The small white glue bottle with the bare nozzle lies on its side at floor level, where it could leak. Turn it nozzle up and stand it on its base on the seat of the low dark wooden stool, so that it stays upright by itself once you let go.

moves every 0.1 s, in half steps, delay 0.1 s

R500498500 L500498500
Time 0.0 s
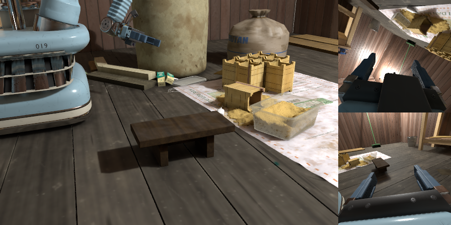C521 R364545441598507480481488403094e277467453 L478550575581522446546532583094e463465619

L508500494500502500500e512498489
L524502485503504500495e527502466
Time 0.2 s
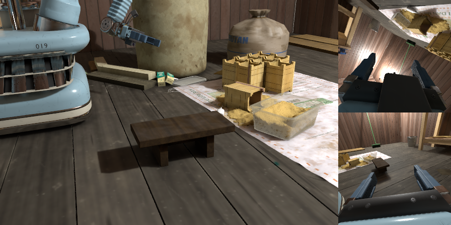C521 R364545441598507480481488402094e277467453 L479550575581522446546532583094e464465618

L542510473510512500500e539488448
L555520460518524502494
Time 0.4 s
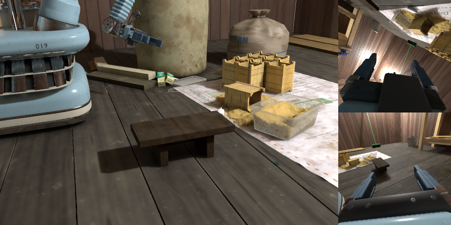C521 R364545441598507480481488402094e277467453 L483551572579524443550529582089e468464613

L564528452527532503500
R498496501 L570536450532538504491
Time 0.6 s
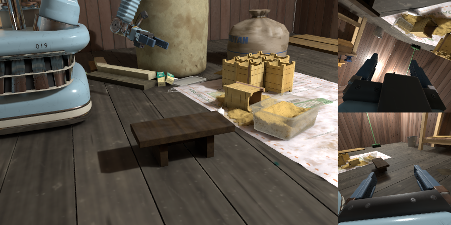C521 R364545441598507480481488402094e277467453 L490555567571530437559522578083e472461605

L570540450535540504500
L572544449535542504491
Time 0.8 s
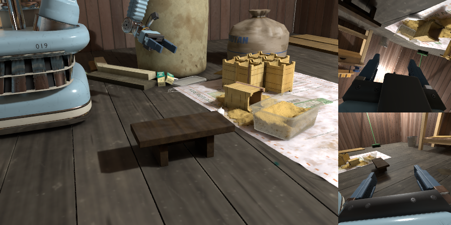C521 R364545441598507480481488402094e277466453 L498560561561540431570514570074e475458598

L570548450535542504500
L570552453535542504491
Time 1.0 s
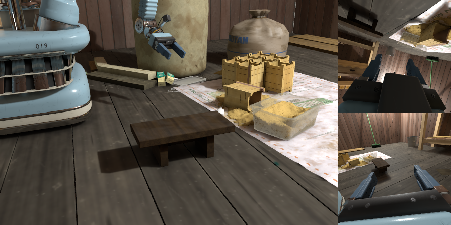C521 R364545441598507480481488402094e277466453 L506565556549549428580507559065e478457591

L571554454535542504500
L567556457534540503494
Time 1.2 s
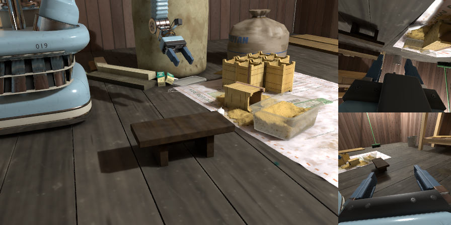C521 R364545441598507480481488402094e277466453 L513572551536559428589502546056e481458584

L564556459534540503500
L563556460535542504496
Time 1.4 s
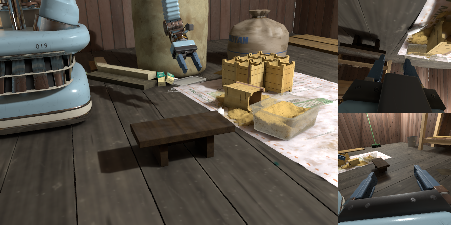C521 R364545441598507480481488402094e277466453 L520578546524568431595498531050e484462577

L559556465537542503500
L556554468536540502500
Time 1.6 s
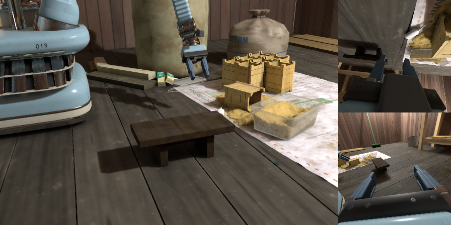C521 R364545441598507480481488402094e277466453 L527585543513577437599496515046e486467569

L551550471534540503500
L543546477531538502500
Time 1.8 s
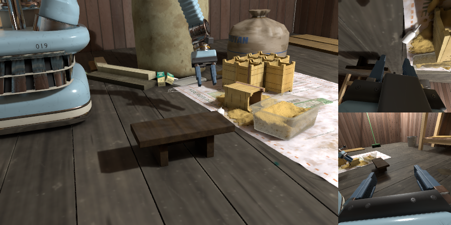C521 R364545441598507480481488402094e277466453 L533590539503584446600497500046e488474561

L536542482527532503500
L533538484521526502500
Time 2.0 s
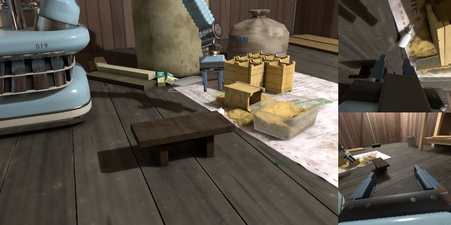C521 R364545441598507480481488402094e277466453 L537595537495589455599498487046e489481554

L524530485516516501500
L515522490507506500500
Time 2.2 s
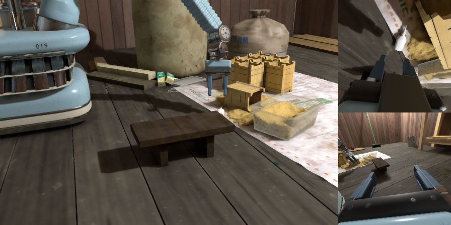C521 R364545441598507480481488402094e277466453 L540599536492592461598500480046e489488551

L508512494
L504502499
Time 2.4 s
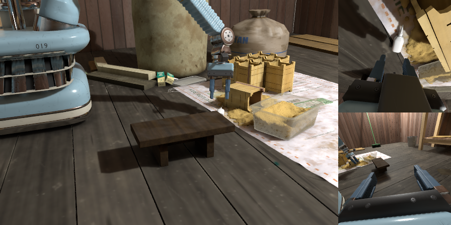C521 R364545441598507480481488402094e277466453 L541601535492592462598500479046e489491550

hold
hold
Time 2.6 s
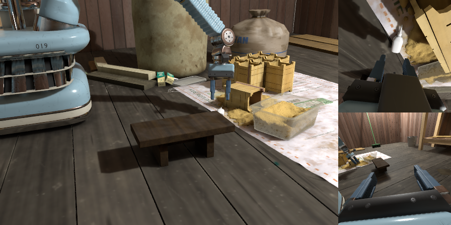C521 R364545441598507480481488402094e277466453 L541601535492592462598500480046e489491550

hold
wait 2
L498494501
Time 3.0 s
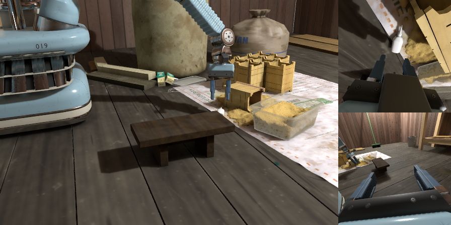C521 R364545441598507480481488402094e277466453 L541601535492592462598500480046e489491550

L498492501
hold
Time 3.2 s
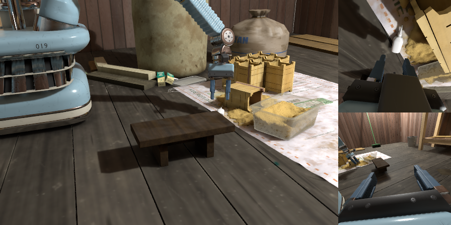C521 R364545441598507480481488402094e277466453 L541601535492592462598500480046e489490550

hold
hold
L502512499
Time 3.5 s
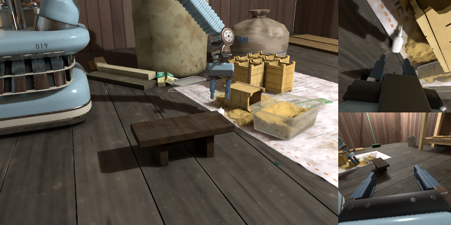C521 R364545441598507480481488402094e277466453 L541600535492592462598500480046e489490550

L503528498
L502542499
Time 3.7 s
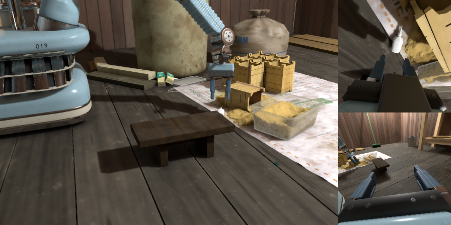C521 R364545441598507480481488402094e277466453 L541603535492592462598500480046e489494551

L502546499
L500542500
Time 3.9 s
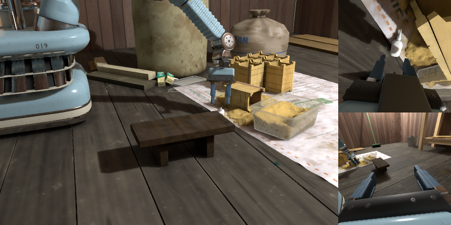C521 R364545441598507480481488402094e277466453 L542608535492592462598500480046e488500551

L500530500
L500518500
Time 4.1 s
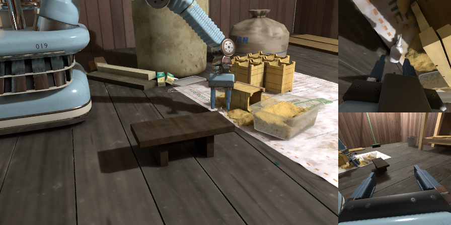C521 R364545441598507480481488402094e277466453 L542612535492592462598500480046e488505552

L500512500
hold
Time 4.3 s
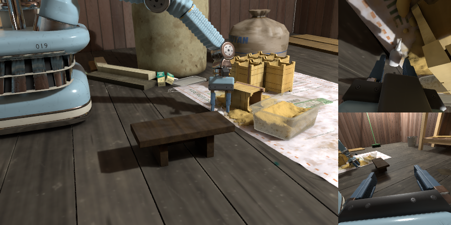C521 R364545441598507480481488402094e277466453 L542615535492592462598500480046e487507552

hold
hold
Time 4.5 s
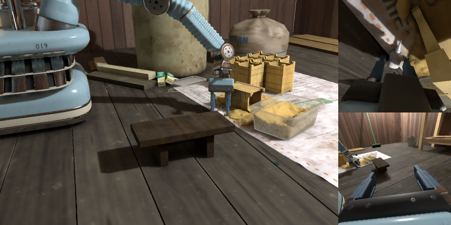C521 R364545441598507480481488402094e277466453 L542615535492592462598500480046e487507553

L500496500500502500496
hold
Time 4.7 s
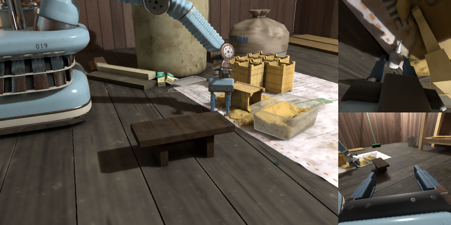C521 R364545441598507480481488402094e277466453 L542615535492592462598500480046e487507553

L500496500500500500496
L500496500500498500496
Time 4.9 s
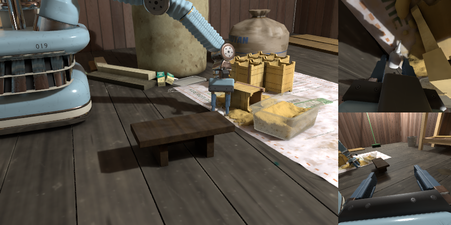C521 R364545441598507480481488402094e277466453 L542615535491592462598500479040e487508553

L500496500500500500496
L499496498500500500496
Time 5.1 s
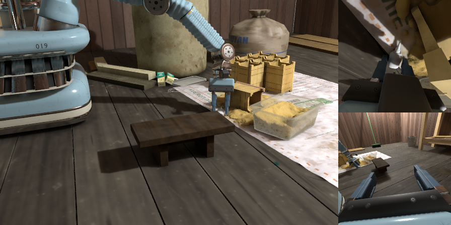C521 R364545441598507480481488402094e277466453 L542615535492592462598500479036e487508553

L500496500500500500496
L500496500499500498496
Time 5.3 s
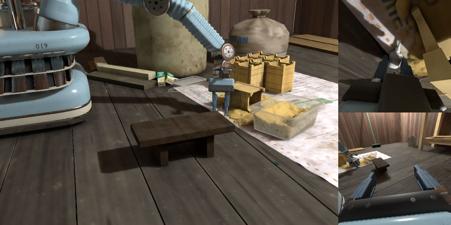C521 R364545441598507480481488402094e277466453 L542615535492592462598500479032e487508552

L500496500500500500496
L500496500500500500496
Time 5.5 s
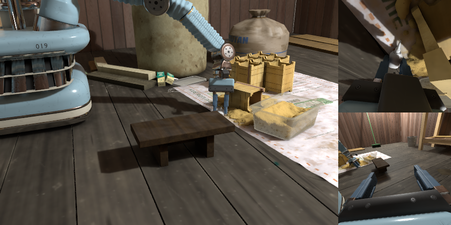C521 R364545441598507480481488402094e277466453 L542615535492592462598500479028e487508553

L500496500500500500496
hold
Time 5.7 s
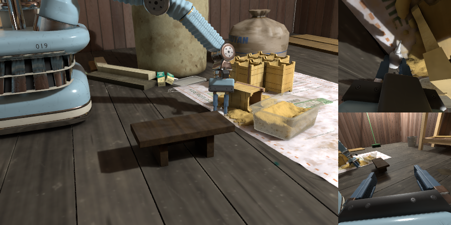C521 R364545441598507480481488402094e277466453 L542615535492592462598500479028e487508553

L500496500500500500496
hold
